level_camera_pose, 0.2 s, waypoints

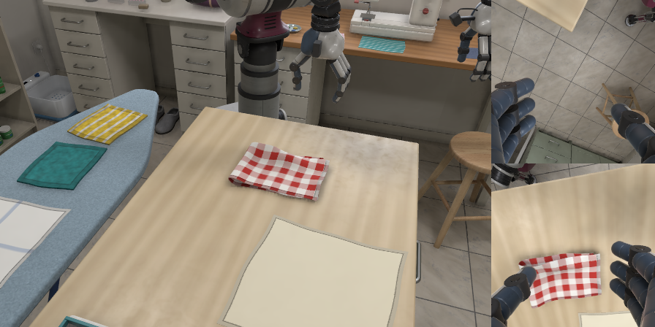R 172 482 916, 1 100 0, 92 0 -39, 81, tips 0 -50 145, 23 49 146, 0 49 147, -23 49 147. L 547 444 962, 0 100 0, -10 0 100, 83, tips 0 51 145, 23 -50 147, 0 -50 146, -23 -50 146. Camera 660, 0 61 79, 100 0 0
R543620479501600500592500461081t500500500i500500500m500500500r500500500 L637611491500600500490500600083t500500500i500500500m500500500r500500500

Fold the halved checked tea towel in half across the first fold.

done
